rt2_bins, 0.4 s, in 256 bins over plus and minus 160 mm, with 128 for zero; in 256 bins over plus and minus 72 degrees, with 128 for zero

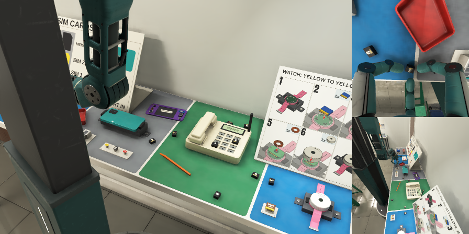R 26 363 12, 0 0 -100, -14 -99 0, 32, tips 0 -25 136, 21 12 136, -21 12 136. Base. Camera -268 -554 734, 55 57 -61, 72 -69 0

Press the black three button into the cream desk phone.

0 128 128 123 128 128 128 199 128 128 128 128 128 128 128 128 128 128 128 128
